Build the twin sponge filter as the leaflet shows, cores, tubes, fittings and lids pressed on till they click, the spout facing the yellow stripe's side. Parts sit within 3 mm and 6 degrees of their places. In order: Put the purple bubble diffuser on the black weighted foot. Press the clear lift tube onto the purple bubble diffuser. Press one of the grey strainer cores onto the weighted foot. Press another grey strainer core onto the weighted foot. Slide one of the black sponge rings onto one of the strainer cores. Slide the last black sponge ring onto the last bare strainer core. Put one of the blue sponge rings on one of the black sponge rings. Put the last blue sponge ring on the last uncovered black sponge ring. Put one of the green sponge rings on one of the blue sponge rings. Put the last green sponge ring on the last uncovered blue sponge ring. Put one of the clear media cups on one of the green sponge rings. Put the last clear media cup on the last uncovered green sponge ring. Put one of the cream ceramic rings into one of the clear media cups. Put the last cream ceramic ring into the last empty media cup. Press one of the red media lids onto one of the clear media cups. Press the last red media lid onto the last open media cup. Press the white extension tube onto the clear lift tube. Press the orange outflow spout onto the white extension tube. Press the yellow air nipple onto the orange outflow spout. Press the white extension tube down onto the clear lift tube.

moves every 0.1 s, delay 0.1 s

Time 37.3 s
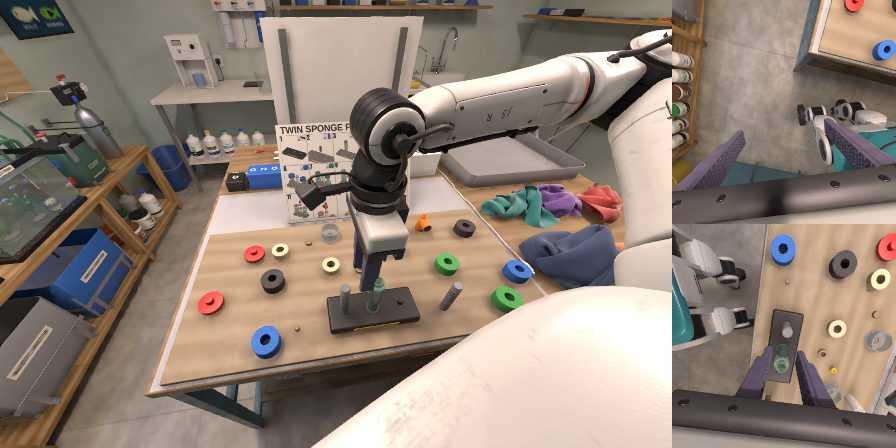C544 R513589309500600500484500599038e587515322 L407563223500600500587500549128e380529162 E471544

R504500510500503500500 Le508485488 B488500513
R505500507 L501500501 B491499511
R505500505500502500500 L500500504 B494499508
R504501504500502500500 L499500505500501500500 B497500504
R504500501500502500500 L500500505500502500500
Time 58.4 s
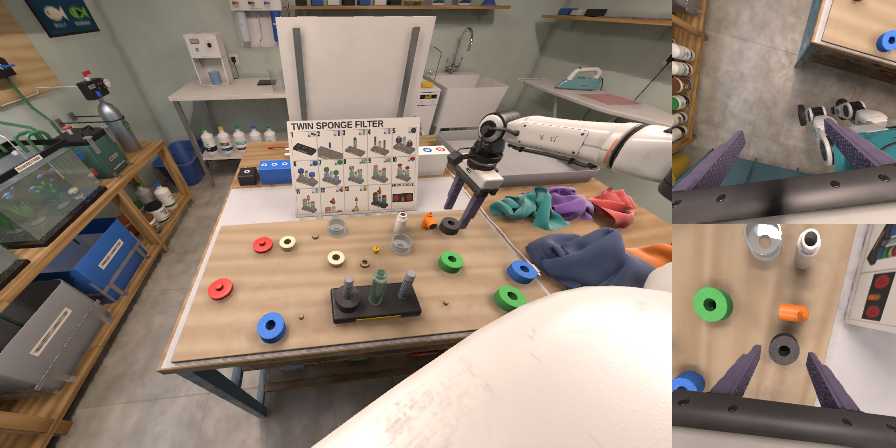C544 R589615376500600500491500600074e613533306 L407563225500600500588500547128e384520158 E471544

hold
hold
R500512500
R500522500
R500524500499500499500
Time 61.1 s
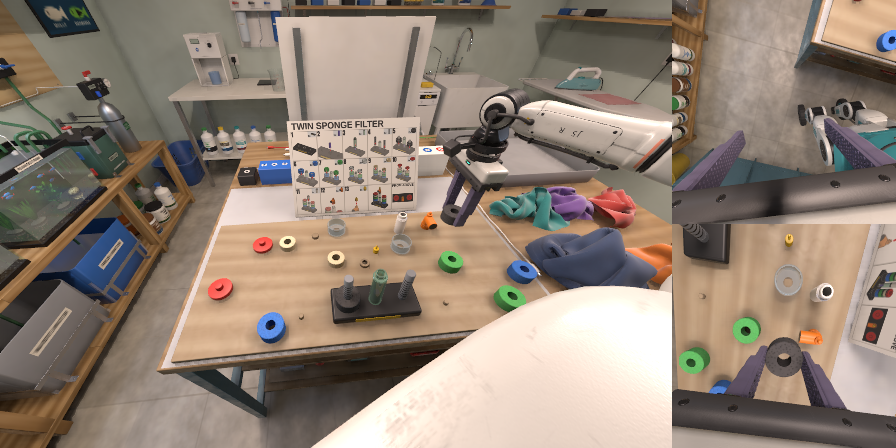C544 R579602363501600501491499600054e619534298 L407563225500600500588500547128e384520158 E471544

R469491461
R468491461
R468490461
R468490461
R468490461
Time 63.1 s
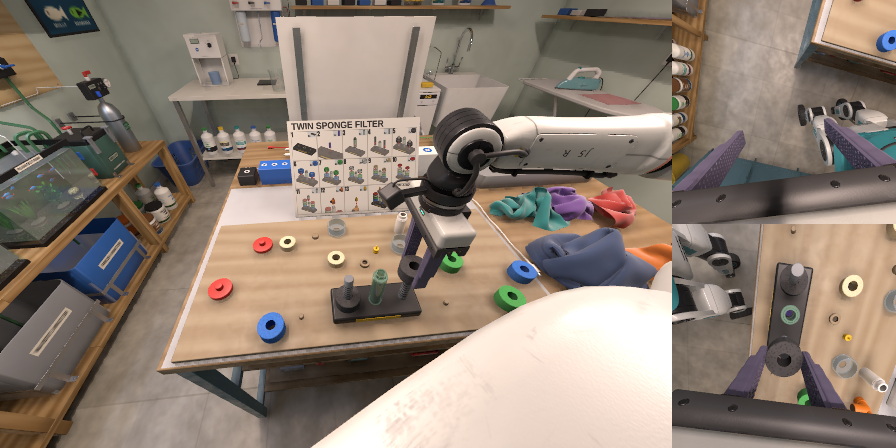C544 R539597316500600500491500600054e613529305 L407563225500600500588500547128e384520158 E471544

R500535500
R500537500
R500534500
R500528500500500501520
R500516500
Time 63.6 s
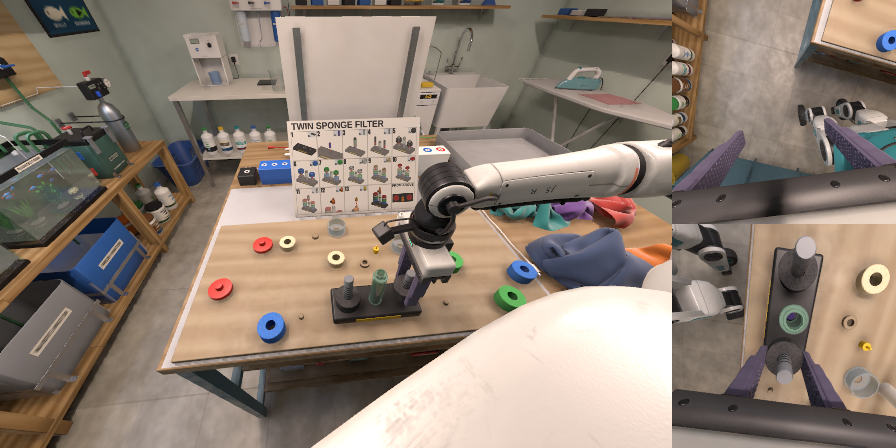C544 R539614316501600500491500600054e612532307 L407563225500600500588500547128e384520158 E471544

R500506500
hold
hold
hold
hold
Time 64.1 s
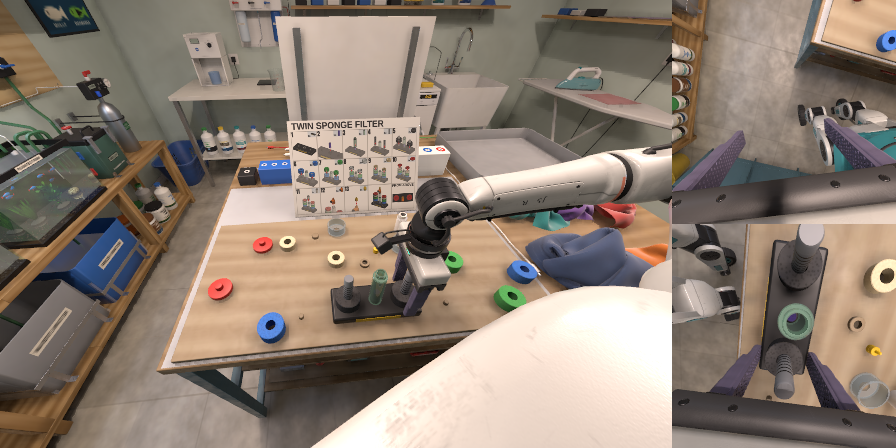C544 R539620316500600500491500600074e611533308 L407563225500600500588500547128e384520158 E471544

hold
R500485500
R498470500e501491497
R490462497
R480459495
R469462493
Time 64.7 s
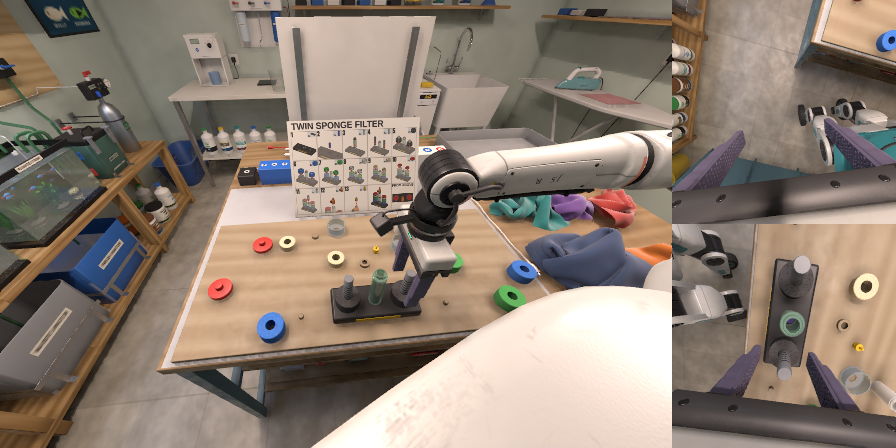C544 R536606315499600500491500600074e611530308 L407563225500600500588500547128e384520158 E471544

R460469491
R454479489e450469527
R451488489
R449496488
R449502488
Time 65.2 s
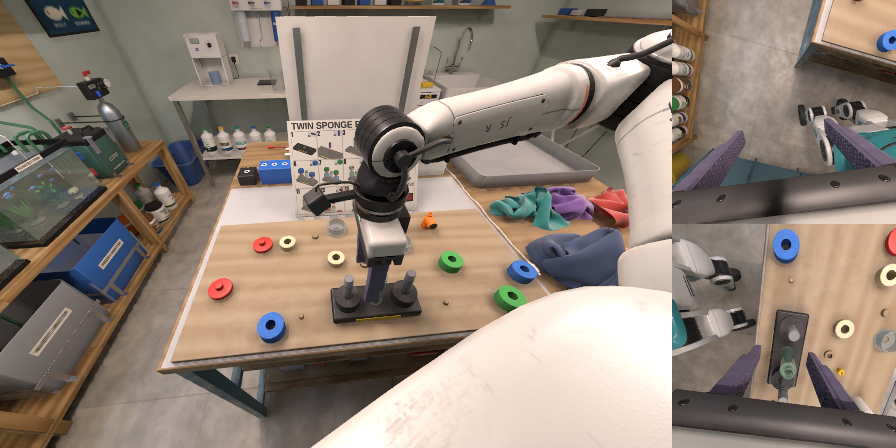C544 R512593310501600500491500600074e588515321 L407563225500600500588500547128e384519158 E471544

R450512488
R452521489
R454526490e446506506
R456528490
R456528491
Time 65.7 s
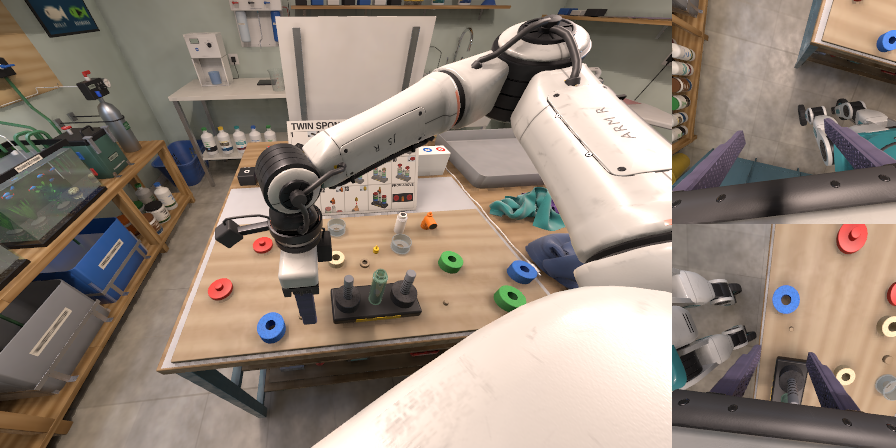C544 R485603304501600500491500600074e556514328 L407563225500600500588500547128e384519158 E471544

R458527491
R465523493
R475517495
R487509498
hold
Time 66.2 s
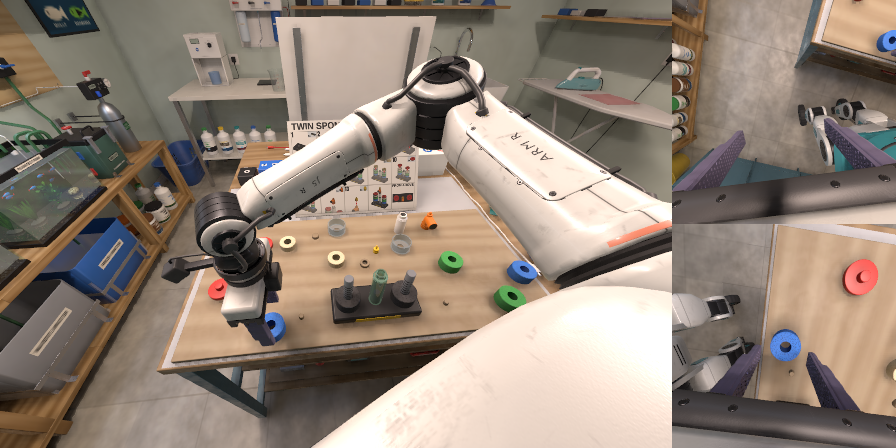C544 R467614299501600500491500600074e533522327 L407564225500600500588500547128e384520158 E471544

hold
hold
R499512501
R498523502
R498524501
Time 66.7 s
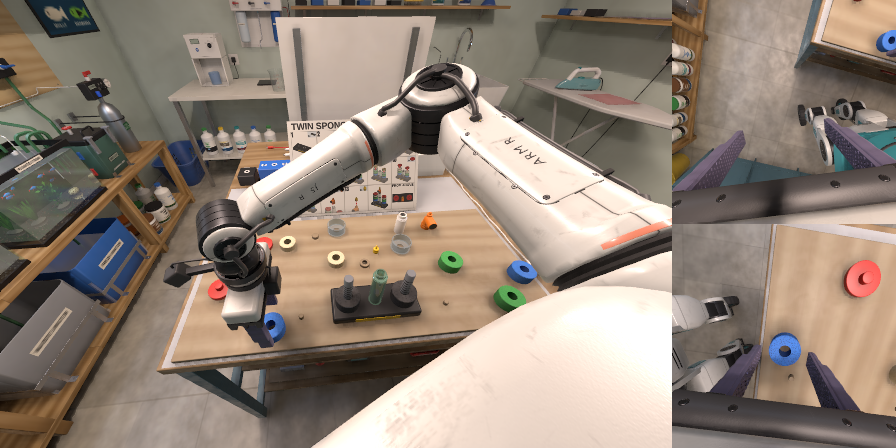C544 R467618300500600500491500600074e532523327 L407563225500600500588500547128e384520158 E471544

R499519501500500500460
R500511500500500500460
R500504500500500500460
R500501500501500500460
R500501500500500500490
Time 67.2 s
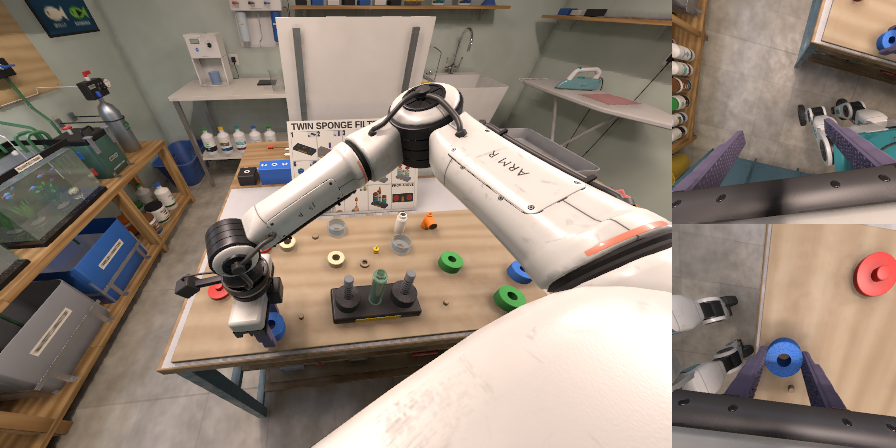C544 R466625300500600500491500600054e530529327 L407563225500600500588500547128e384520158 E471544

R500501500500500500490
R500501500500500500490
hold
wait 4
R501485500
R504470501e509479500
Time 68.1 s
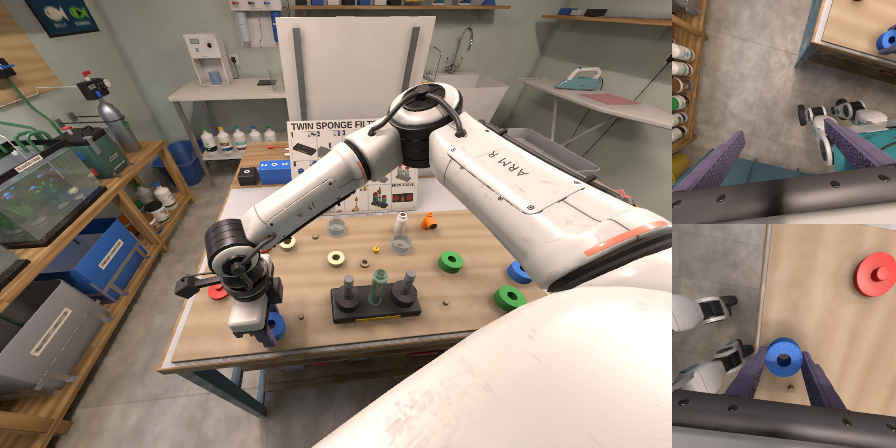C544 R466625300501600500491500600054e530529327 L407564225500600500588500547128e384520158 E471544

R516462505
R529461509500500500500
R537463512
R540466513
R541468513
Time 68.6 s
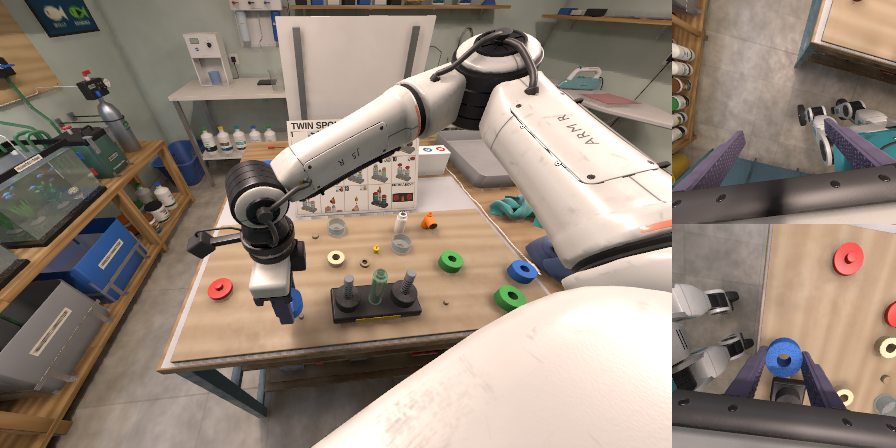C544 R480604304499600500491499600054e545516328 L407563225500600500588500547128e384519158 E471544

R542469513
R545474515e553491492
R545481515
R535496511
R522508507
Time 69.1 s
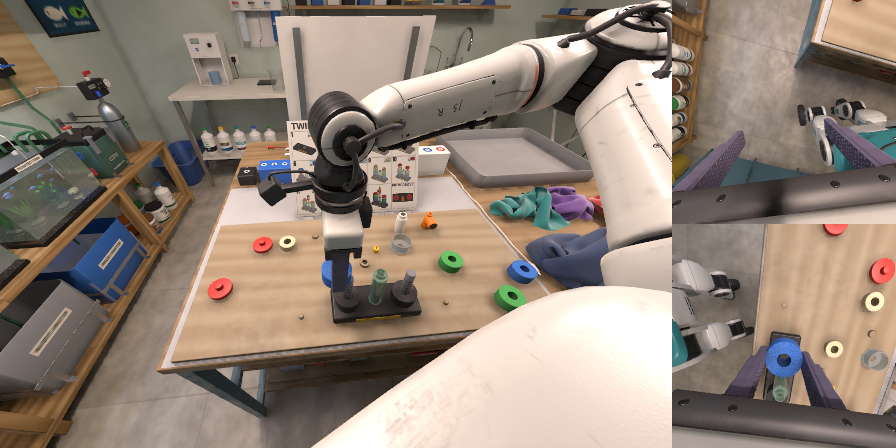C544 R503590312499600500491500600054e575511325 L407563226500600500588500547128e384519158 E471544

R511509504
hold
hold
hold
R500502500
R500505500
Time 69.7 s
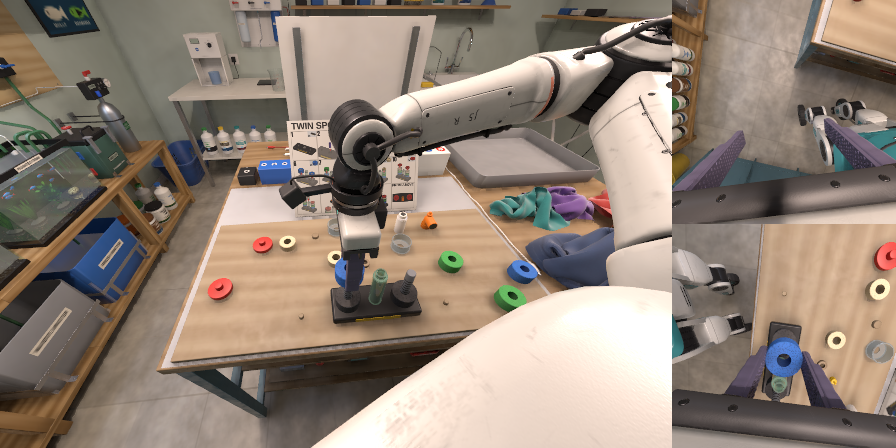C544 R507593313500600500491500600054e581514324 L407563226500600500588500547128e384519158 E471544

R500507500
R500509500
R500513500
R500518500
R500525500
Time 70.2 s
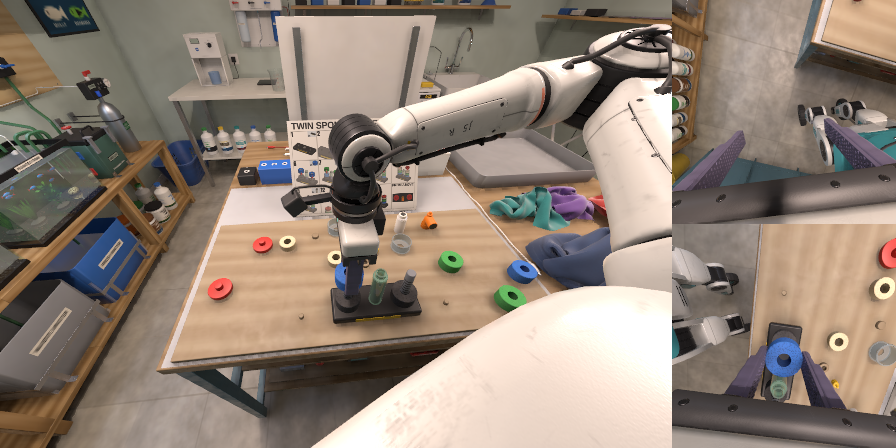C544 R507597313500600500491500600054e580516325 L407563225500600500588500547128e384519158 E471544

R500529500e495510504
R500526500e495507503
R500520500500500500520
R500512500
R500505500
